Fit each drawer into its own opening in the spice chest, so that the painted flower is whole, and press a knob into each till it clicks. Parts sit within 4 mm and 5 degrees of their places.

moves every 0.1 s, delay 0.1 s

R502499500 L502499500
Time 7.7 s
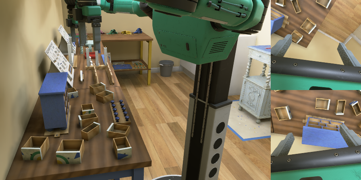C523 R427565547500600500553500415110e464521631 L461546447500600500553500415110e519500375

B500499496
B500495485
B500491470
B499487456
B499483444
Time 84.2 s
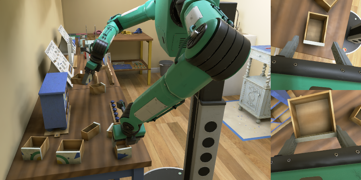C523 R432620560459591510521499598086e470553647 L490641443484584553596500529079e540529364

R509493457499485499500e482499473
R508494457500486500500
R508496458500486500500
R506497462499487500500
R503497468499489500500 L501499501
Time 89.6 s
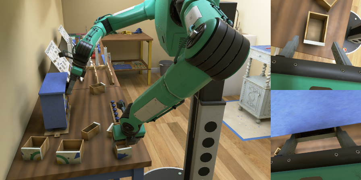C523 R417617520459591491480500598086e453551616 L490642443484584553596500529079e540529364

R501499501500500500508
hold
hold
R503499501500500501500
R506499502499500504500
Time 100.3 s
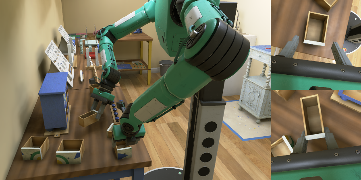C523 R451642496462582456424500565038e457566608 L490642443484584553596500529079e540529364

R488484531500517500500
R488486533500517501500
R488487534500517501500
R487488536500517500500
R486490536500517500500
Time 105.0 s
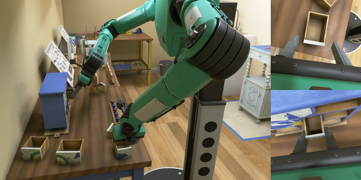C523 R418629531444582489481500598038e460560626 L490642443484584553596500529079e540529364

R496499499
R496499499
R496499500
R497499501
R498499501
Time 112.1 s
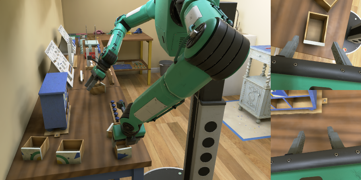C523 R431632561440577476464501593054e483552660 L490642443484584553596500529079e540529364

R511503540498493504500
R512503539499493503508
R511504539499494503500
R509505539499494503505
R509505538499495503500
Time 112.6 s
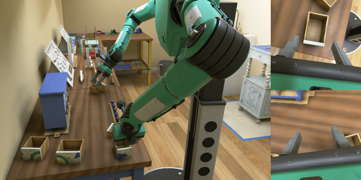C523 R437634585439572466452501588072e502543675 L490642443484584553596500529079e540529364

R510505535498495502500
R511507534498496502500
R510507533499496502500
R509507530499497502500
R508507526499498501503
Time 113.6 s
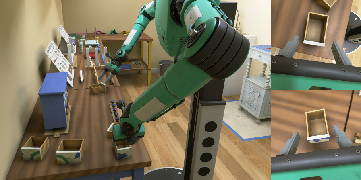C523 R446640615440567456441501581080e524536684 L490642443484584552596500529079e539529364

hold
hold
hold
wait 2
R501499499
hold
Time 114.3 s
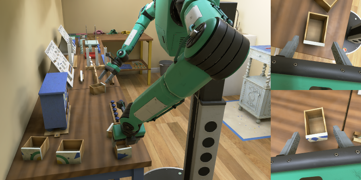C523 R446641616440567456441501581080e525536684 L490642443484584552596500529079e539529364

R501500499
hold
hold
R501501500
R500504500
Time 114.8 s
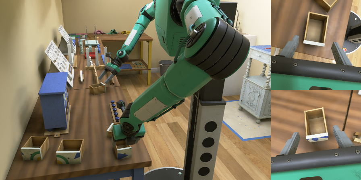C523 R446641615440567456441501581080e525537684 L490642443484584552596500529079e539529364

R499507499
R499510499
R498513498
R498515498
R499515498
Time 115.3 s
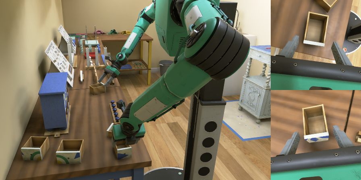C523 R445646615440567456441501581080e524541683 L490642443484584552596500529079e539529364

R500514498e495511496
R499511499
R498508500
R500506500
R500503499
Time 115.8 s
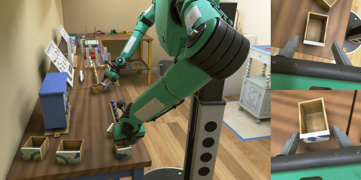C523 R444653614440567456441501581080e522547681 L490642443484584552596500529079e540529364

hold
hold
hold
R501499501500500500468
hold
hold
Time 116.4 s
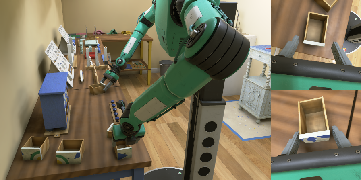C523 R443654614440567456441501581064e522548681 L490642443484584552596500529079e540529364

hold
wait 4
R501497500
R501494500
R500490499
R500487496500500501500
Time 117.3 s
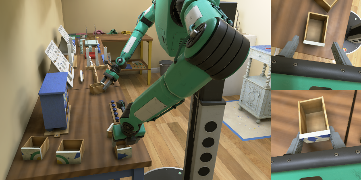C523 R443652614440567456441501581058e522547681 L490642443484584552596500529079e540529364

R500484491500501501500
R499482487500502500500
R497480481500503500500
R496480474500504501500
R495482467500504501500
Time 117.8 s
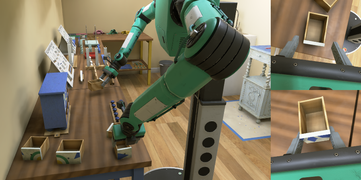C523 R442643607438567459444500583058e518541682 L490642443484584552596500529079e540529364

R495485463500505500500
R496489462500506500500
R496492461500507500500
R497495458500507500500
R498498456500506500500
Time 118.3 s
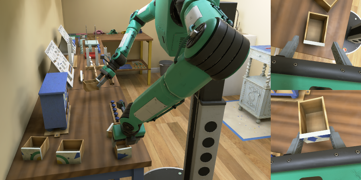C523 R439637586434567466454500589058e507546677 L490642443484584552596500529079e540529364

R499500457500506501500
R500501457500507501500e472528470
R500501456500507500500
R499501456500507500500
R499503456500506500500
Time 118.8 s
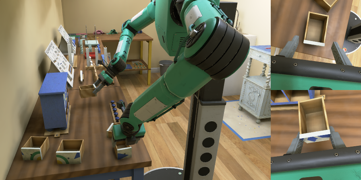C523 R438638562430567474465500594058e492561662 L490642443484584552596500529079e539529364

R499503457500506500500
R501504458499506500500
R502504459499505501500
R501504463500504501500
R498504468500503501500
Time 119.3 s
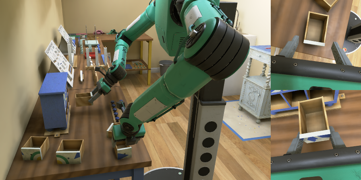C523 R437640539427566482475500597058e482577640 L490642443484584553596500529079e539529364

R497504475499503500500e490511472
R497503481499502500500
R496501488
R496500493
R497500497500500500500
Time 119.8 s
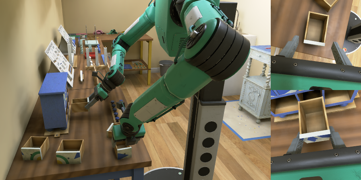C523 R434642527427566484479500598058e478583627 L490642443484584553596500529079e540529364

R498500500
R499499501
R500499501
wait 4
R501499502
hold
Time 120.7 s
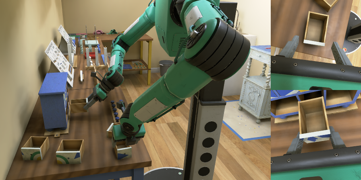C523 R433643527427566484479500598058e477583625 L490642443484584553596500529079e540529364

R501499502
hold
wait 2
R500499501
R498499501500501500500
R497499501
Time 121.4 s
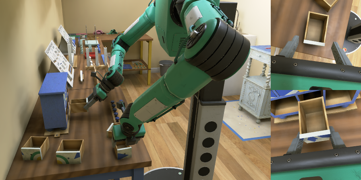C523 R433643527427566484479500598058e477583626 L490642443484584553596500529079e540529364

R497499500
R497499500
R496499500
R496499500
R495499500
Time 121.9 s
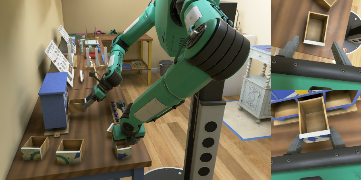C523 R431643527427566485480500598058e476583625 L490642443484584553596500529079e540529364

R495499500
R496499499
R497499499
R497499500
R496499500
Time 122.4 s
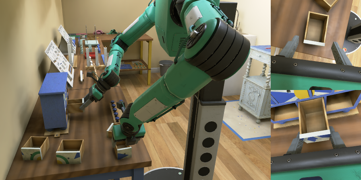C523 R428643526427566485480500598058e475582624 L490642443484584553596500529079e540529364

R495499500
R495499500
R496499499
R496499499
R495499500
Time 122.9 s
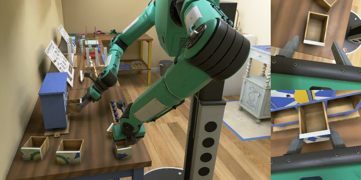C523 R425643525427566485480500598058e474582623 L490642443484584553596500529079e540529364

R495499500
R495499501
R496499501
R496499500
R496499499
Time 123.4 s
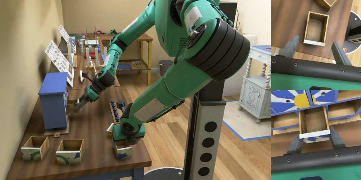C523 R422643525427566485480500598058e473581622 L490642443484584553596500529079e540529364

R495498500
R495498500
R496499500
R497499500
R496499500
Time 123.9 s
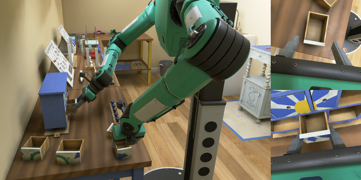C523 R419643524427566485480500598058e472581621 L490642443484584553596500529079e540529364

R496499500
R496499500
R496499500
R496499500
R496499500
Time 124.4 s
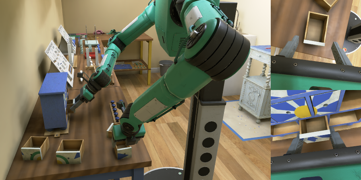C523 R417643524427566485480500598058e472580620 L490642443484584553596500529079e540529364

R497499500
R499499501
R500499501
hold
hold
R501499501499500500515
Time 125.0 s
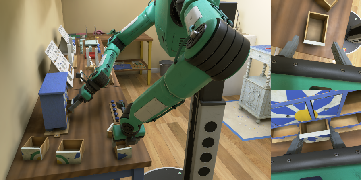C523 R415643524427566485480500598058e471580620 L490642443484584553596500529079e540529364

R501499501499500500508
hold
R504500502
R508501503
R513501504
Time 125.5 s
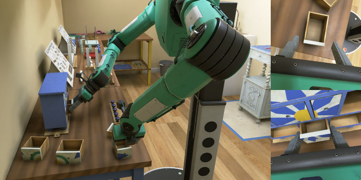C523 R416643524427566485480501598066e471580620 L490642443484584553596500529079e540529364

R515502504
R514502503
R510501503
R505500502
hold
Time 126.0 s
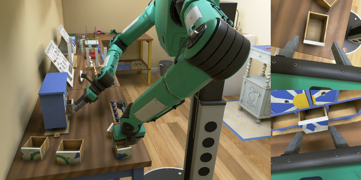C523 R422644525427566485480501598066e474582622 L490642443484584553596500529079e540529364

R501500501
R501499501500500500464
hold
R501499501
hold
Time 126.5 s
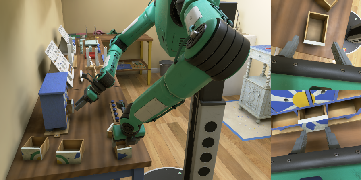C523 R422644525427566485480501598033e474582622 L490642443484584553596500529079e540529364

hold
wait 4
R499499501
R498499501
R496499500
R496499499
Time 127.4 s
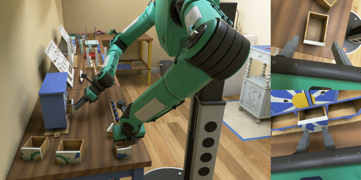C523 R421644525427566485480501598030e474582622 L490642443484584553596500529079e540529364

R496499499
R496499500
R496499500
R496499500
R496499500
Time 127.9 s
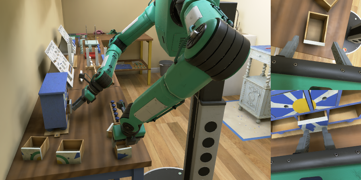C523 R419644524427566485480501598030e473581621 L490642443484584553596500529079e540529364

R496499499
R496500499
R496500499
R496499500
R496499500
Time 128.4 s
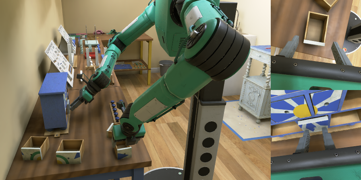C523 R416644523427566485480501598030e472581620 L490642443484584553596500529079e540529364

R496499500
R496499500
R496499500
R496499500
R501499501
